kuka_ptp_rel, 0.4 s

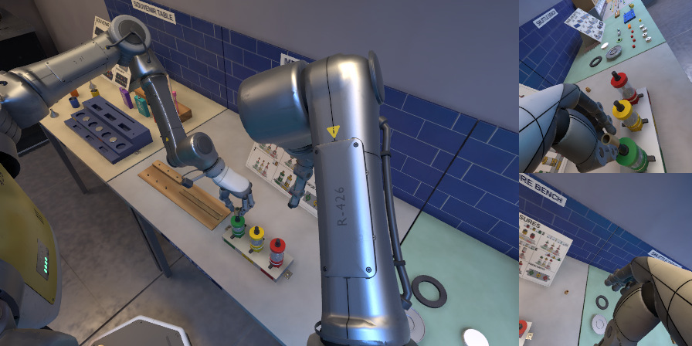R joints 76 63 -35 105 -110 100 -130, 601 -208 499, 0 0 -100, 100 0 0, 104, tips 9 -10 133, 25 112 135, 7 113 135, -11 113 131. L joints 87 51 -121 119 12 -31 93, 557 60 152, 1 -1 -100, -70 71 -1, 12, tips 16 -34 134, 26 -62 135, 7 -62 135, -11 -47 60. Torso joints 869. Base. Camera 331 -461 892, 35 60 -72, 87 -50 1

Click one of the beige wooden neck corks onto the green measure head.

R: PTP_REL {A1 -0.03, A2 0.02, A3 0.01, A4 -0.07, A5 0.00, A6 -0.04, A7 -0.07}
L: PTP_REL {A1 -0.09, A2 -0.12, A3 0.04, A4 -0.10, A5 -0.01, A6 -0.03, A7 0.01}
L: GRIP(0.0)
L: SET_thumb({thumb_x 0.0, thumb_y 0.1, thumb_z -0.2})
